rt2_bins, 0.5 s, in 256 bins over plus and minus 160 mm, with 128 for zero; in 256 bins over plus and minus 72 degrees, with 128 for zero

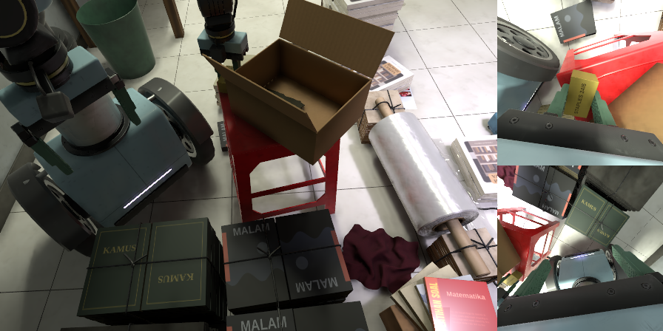R 380 -41 652, 0 0 -100, 0 -100 0, 110. L 233 329 451, 0 -1 -100, 91 42 0, 39. Camera 767 -70 979, -46 35 -82, 72 69 -11

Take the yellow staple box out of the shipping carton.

0 128 128 128 128 128 128 0 128 128 126 128 128 128 129
